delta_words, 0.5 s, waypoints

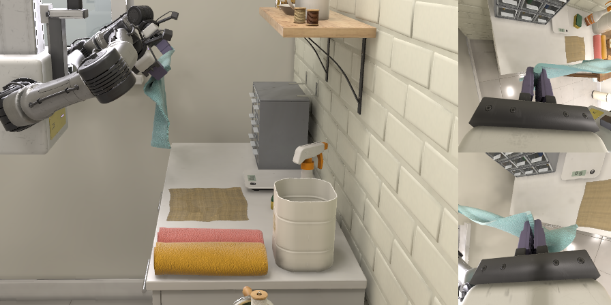R -200 311 1847, 53 65 55, 37 41 -83, 4. L -217 311 2294, 60 69 -40, -24 -33 -91, 8. Base. Camera 1481, 0 29 96, 100 -1 0

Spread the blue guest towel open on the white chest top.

R right 1 down 1 tipaway 0 open 1 L away 1 tipaway 0 close 1 B500500500
